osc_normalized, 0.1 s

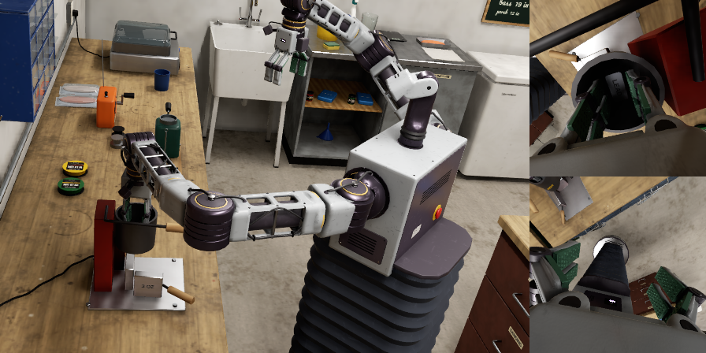R 430 14 615, 0 0 -100, 0 -100 0, 112. L 587 417 231, 0 0 -100, 82 57 0, 37. Camera -470 1454 1231, 47 -74 -49, -79 -59 14

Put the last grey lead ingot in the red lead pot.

[0.000, 0.000, 0.000, 0.000, 0.000, 0.000, -1.00, -0.001, 0.000, 0.051, 0.000, 0.000, 0.000, 0.33]
